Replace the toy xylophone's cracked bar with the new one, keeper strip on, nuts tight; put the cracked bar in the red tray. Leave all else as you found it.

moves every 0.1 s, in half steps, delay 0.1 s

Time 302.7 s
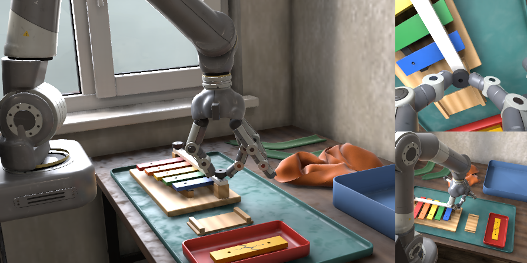C515 R507591505500600500598500481021t500476675i530594676m500520678r470606672e431460501

R500500500500574500500
R500500500500574500500
R498500500500576500500
R498500500500574500500
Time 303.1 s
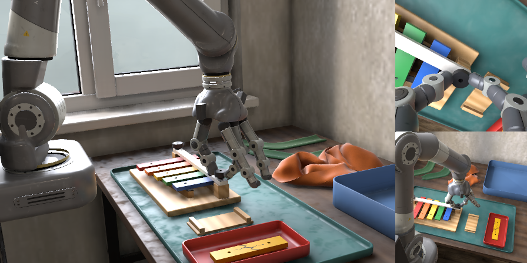C515 R507591505500600500567500425021t500476675i530594676m500520678r470606672e431460502

R500502500500574500500
R500502500500574500500
R500500500500574500500
R500500500500574500500
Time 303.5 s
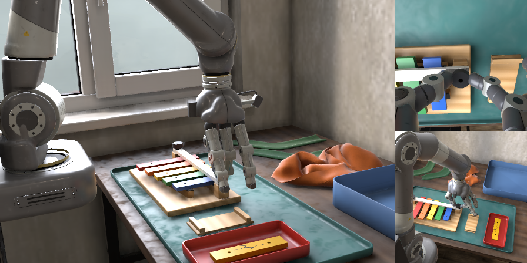C515 R507591505500600500523500403021t500476675i530594676m500520678r470606672e431460502

R500500500502574500500
R500500500502576500500
R500500500500574500500
R500502500500574500500
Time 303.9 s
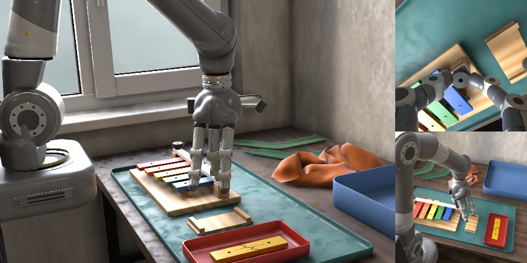C515 R507591505500600500459500409021t500476675i530594676m500520678r470606672e431460503

R500502500500574500500
R500500500500574500500
R500500502500574500500
R500502500500574500500
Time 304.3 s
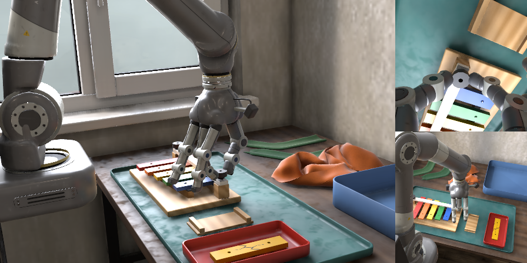C515 R507591505500600500420500440021t500476675i530594676m500520678r470606672e431460503

R500502500500572500500
R500500500500560500500
R500500500500542498500
R500500500500522498500
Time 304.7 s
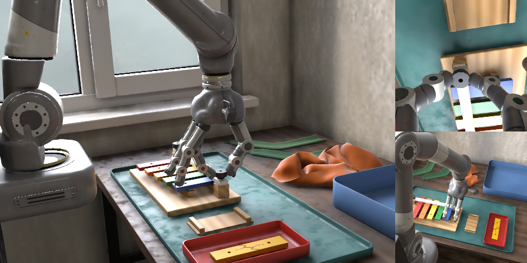C515 R507591505500600500401500488021t500476675i530594676m500520678r470606672e430460503

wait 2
R500500500500500500500t500514495m500479492r500502499
Rt500505499m500492498r500501500
Rt500499500m500501500
Rt500498500m500502500
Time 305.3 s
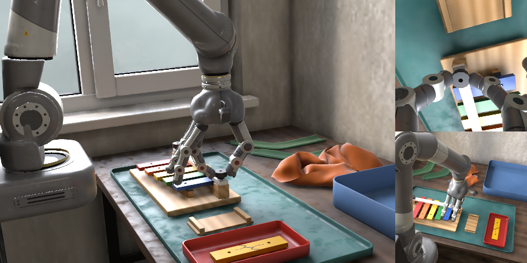C515 R507591505500600500400500491024t500475676i530594676m500522678r470606672e430460503

R500502500t500497500m500503500
Rt500496500m500503500
Rt500491500i500514493m500509500r500508494
Rt500494500i500517491m500508500r500507495
Ri500517490r500513490
